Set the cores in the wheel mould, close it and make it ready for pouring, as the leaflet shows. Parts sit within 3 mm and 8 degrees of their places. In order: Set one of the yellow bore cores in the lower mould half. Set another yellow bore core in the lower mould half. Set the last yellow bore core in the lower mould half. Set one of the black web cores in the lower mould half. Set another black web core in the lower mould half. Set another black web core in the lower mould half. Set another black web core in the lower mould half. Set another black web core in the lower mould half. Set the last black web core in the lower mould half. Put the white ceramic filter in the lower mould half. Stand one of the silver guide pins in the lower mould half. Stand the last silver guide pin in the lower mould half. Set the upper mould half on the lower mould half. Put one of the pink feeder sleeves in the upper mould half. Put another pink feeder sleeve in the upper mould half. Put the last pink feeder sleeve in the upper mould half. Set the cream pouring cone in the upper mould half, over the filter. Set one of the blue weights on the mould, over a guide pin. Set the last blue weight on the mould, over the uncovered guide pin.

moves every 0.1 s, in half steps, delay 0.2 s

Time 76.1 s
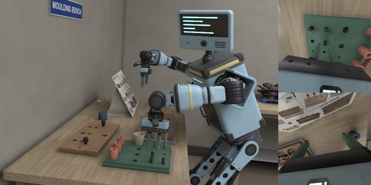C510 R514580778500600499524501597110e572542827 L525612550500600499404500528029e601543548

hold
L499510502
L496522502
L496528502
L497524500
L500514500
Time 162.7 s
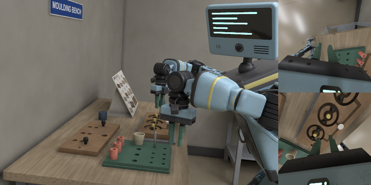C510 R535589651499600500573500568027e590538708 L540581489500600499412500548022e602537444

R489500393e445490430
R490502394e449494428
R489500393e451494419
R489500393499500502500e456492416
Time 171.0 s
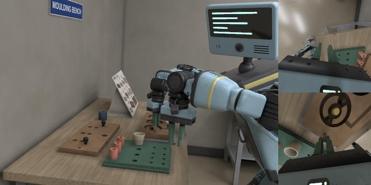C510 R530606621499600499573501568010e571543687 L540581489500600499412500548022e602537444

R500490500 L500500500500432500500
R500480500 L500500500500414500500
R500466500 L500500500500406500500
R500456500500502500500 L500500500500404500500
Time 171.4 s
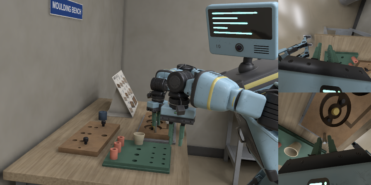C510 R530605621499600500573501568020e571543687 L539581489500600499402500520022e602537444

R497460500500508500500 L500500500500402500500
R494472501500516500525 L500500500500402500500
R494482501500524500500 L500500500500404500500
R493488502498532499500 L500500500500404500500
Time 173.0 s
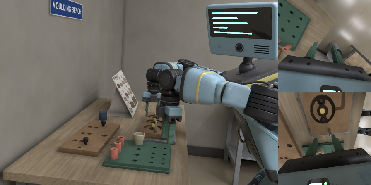C510 R524594622499600499600501494045e571536684 L532581500500600499532499405047e591532450

R490498503500536500500 L446498574502462501500
R489500501500536500500 L446498574502462501500
R489502501500536500500 L448500574500464500500
R492502501500536500500 L448500574500464500500
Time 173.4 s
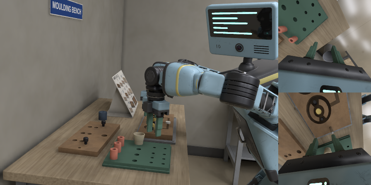C510 R522594622499600499594500466045e570535683 L520581516500600499557499418047e577526463

R492500501500538500500 L446500574500462500500
R489498501500538500500 L447500573502462501500
R489500501500536500500 L447506573502464501500
R492500501500536500500 L447514573500464500500e464504586
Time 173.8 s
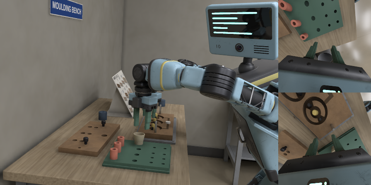C510 R520594622499600499581500441045e570535682 L509581532501600499577499437047e566524480

R492500501500536500500 L450538568499466502500e464514586
R490500503500536500500 L457560560499470502500
R489500501500536500500 L470576540500480500500
R490500500500538500500 L481578521502488501500
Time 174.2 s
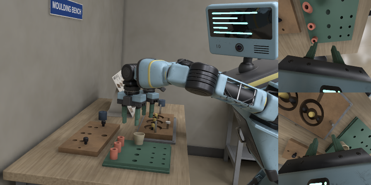C510 R518594623499600499562499421045e569535681 L498585547500600500591500460047e557526498

R490500500502538501500 L492562507
R492500501502536501500e498492493 L499538502
R492498501500536500500 L500516500
R492498501500536500500 L500504500
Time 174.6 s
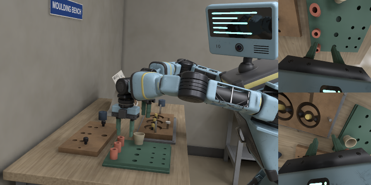C510 R515594623499600499537499407045e569535680 L493601553500600500595500470047e553534506

R490502503500538500500 L500502500
R489500501500538500500
R490500500500536500500
R492500501500536500500
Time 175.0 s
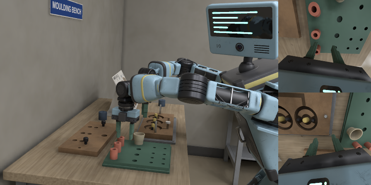C510 R514594623499600499510499401045e569534678 L493603554500600500595500469047e553535506

R490500503500536500500
R489500501500536500500
R490500500500538500500e499492492 Le500498500
R492500501500538500500
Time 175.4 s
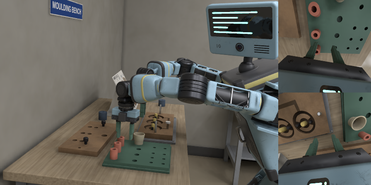C510 R511594624499600499483499402045e568534677 L493603554500600500595500469047e553535505

R492500501500536500500
R489498501500536500500
R489500501500536500500
R492500501500536500500
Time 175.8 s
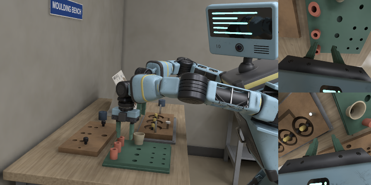C510 R509594624499600499456499410045e568533675 L493603554500600500595500469047e553535506

R492500501500538500500
R490500503500538500500
R490502503500536500500
R490500503500536500500
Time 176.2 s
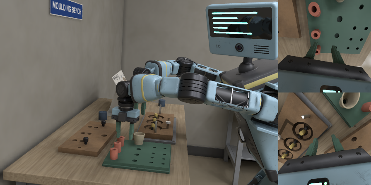C510 R507594624499600499433498426045e567532674 L493603554500600500595500469047e553535506

R490500500500538500500
R490500500500538500500
R490500500500536500500
R492502501500536500500
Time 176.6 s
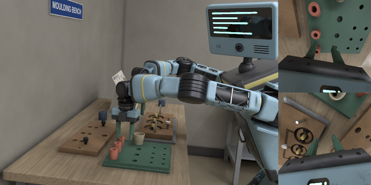C510 R505594624499600499415498448045e566532672 L493603554500600500595500469047e553535506

R490504503500538500500
R490510503500536500500
R492520501500530500500
R494530501500524500500e495508494
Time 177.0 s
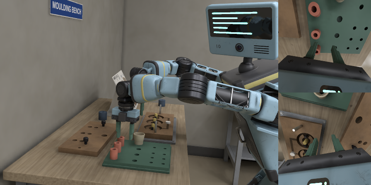C510 R503594625499600499404498473045e566533670 L493603554500600500595500469047e553535506

R496532499500514500500e494506491
R498528499500506500500e496508495
R500516500500502500500e499510502
Re499504502
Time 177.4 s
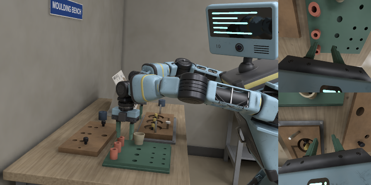C510 R501600625499600499400499491045e565534669 L493603554500600500595500469047e553535506

hold
R500500500
hold
hold
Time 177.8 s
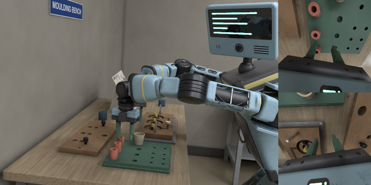C510 R501602625499600499400499492045e565535669 L493603554500600500595500469047e553535506

B503499500
B513497498
B528493496
B541490495
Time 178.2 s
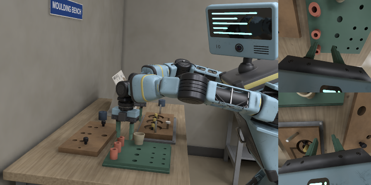C510 R501602625498600499400498492045e564535669 L493602554500600500595500469047e553535506

B551487494
B557486493
B558486493
B555486493
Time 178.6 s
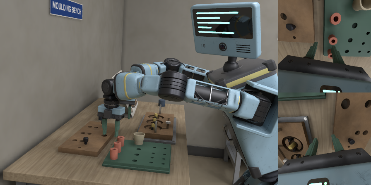C510 R483602634499600499400499494045e550535676 L474603563500600500595500468047e536535512

B548488494
B538490495
B525494497
B511497499
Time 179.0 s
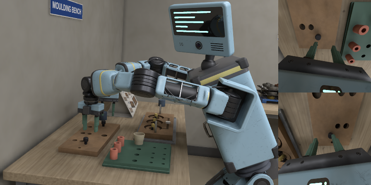C510 R461603645499600499400499496045e529535685 L451603574500600500594500466047e511535522

hold
hold
hold
hold
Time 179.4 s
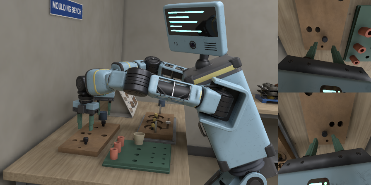C510 R458602647499600499400499496045e523535688 L447603576500600500594500466047e505535526

hold
hold
hold
hold
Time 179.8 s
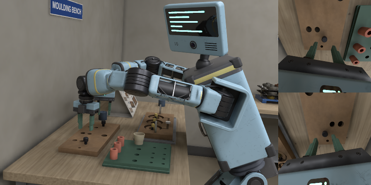C510 R458602647499600499400499496045e523535688 L447603576500600500594500466047e505535525

hold
R498504503501500498500 L499504504
R498510506501498498500 L500510507497498500500
R499522504501498498500 L498524506
R498532503 L498532503
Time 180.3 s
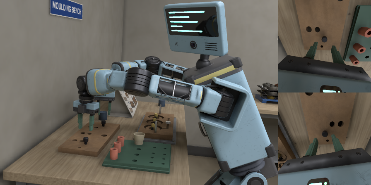C510 R458602647499600499400499496045e523536688 L447603576500600500594500466047e505535526

R500530500 L499528502
R501520498 L500520500
hold
R500502500
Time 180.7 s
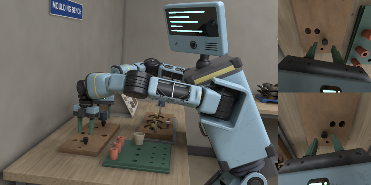C510 R457608648500600500400500495045e522539688 L447609577500600499594500466047e504538527

hold
hold
hold
R500510497 L500512503500502500500
R501520496499502502500 L502524504
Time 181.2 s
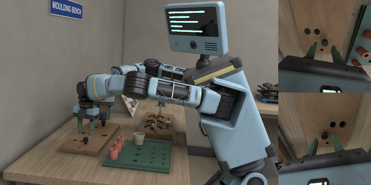C510 R457609648500600500400500495045e522539688 L447610577500600499594500466047e504538527

R500534497 L502538504500502500500
R500540500 L502544501
R500536500 L500540500
R500526500 L500530500
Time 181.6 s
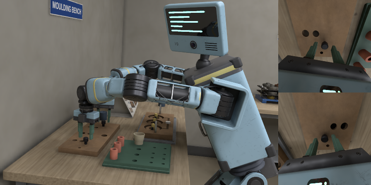C510 R457614647499600499400499496045e522541688 L447616578500600499594500465047e503541528

R500514500 L500516500
hold
hold
R500500500500500500460 L500500500500500500460
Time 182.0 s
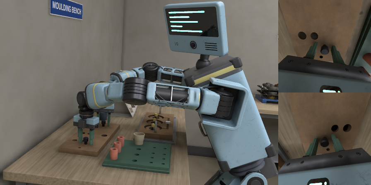C510 R457619647499600499400499496045e521544687 L447621578500600499594500465047e503544528

R500500500500500500460 L500500500500500500460
R500500500500500500460 L500500500500500500460
R500500500500500500470 L500500500500500500471
L500500500
hold
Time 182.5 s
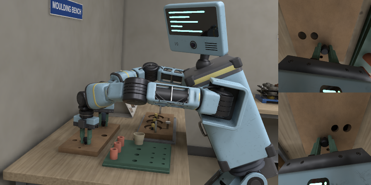C510 R457619647499600499400499496023e521544687 L447621578500600499594500465023e503544528

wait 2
R500492500 L500492500
R500482500 L500482500
R500464500 L500466500
R498444499 L500444500
R500426500 L503426500
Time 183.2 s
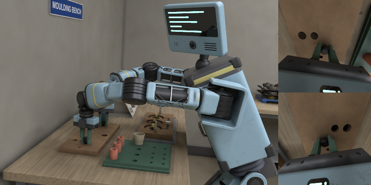C510 R457618647500600499400500496023e521544687 L447620578501600499594499465023e503544528

R503412500 L504412501
R503408500 L504408501
R506412499 L509414502
R519424502 L526426502
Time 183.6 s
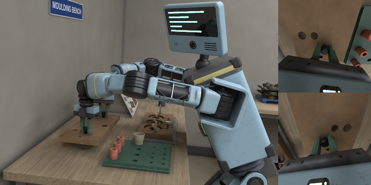C510 R457603647500600499400499496023e522538688 L447605578500600499594499465023e504538527

R536432502502500501500 L542434504500500503500
R553450503500500500500 L562452505500500503500e518458463
R562468505500498500500e530468543 L572470505502498501500e519462462
R562484505e530474540 L571486506e518472463
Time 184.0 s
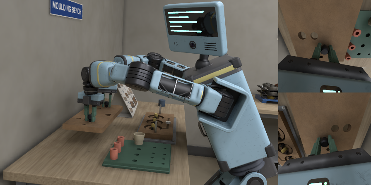C510 R462590648499600500400499495023e525529691 L453592578500600499594500467023e507529524

R555488504500500500500e526480535 L562490505500500500500e515478474
R542492502e518490526 L546492502500500500500e511486483
R524490501499500502500e512492514 L529490502e506490489
R511492499e505494506 L514492501e502494497
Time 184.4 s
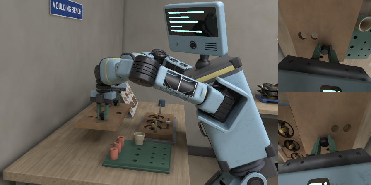C510 R475588649499600500400499492023e531524700 L467590579500600499595500469023e510523516

Re502498501 Le500498500
R501492498
hold
hold
